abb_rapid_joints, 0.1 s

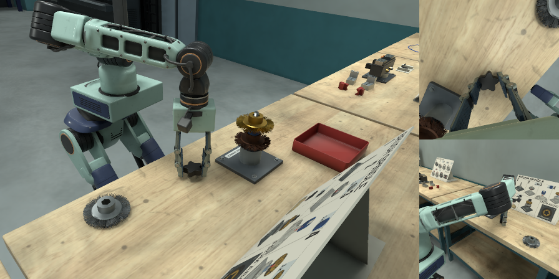R joints 69 67 84 93 -67 83 -107, 518 -205 31, 1 0 -100, -79 -61 0, 47. Torso joints 286. Base. Camera 884 -724 497, -45 73 -51, 83 55 6
MoveAbsJ [69.3,66.7,83.7,92.6,-66.9,82.8,-106.9], vmax, fine, tool0;
g_MoveTo 46.8;
Set_torso [285.8];
Set_base [0.0,0.0,0.0];

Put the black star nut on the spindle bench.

MoveAbsJ [69.3,67.1,83.1,93.0,-67.3,82.2,-106.8], vmax, fine, tool0;
g_MoveTo 37.1;
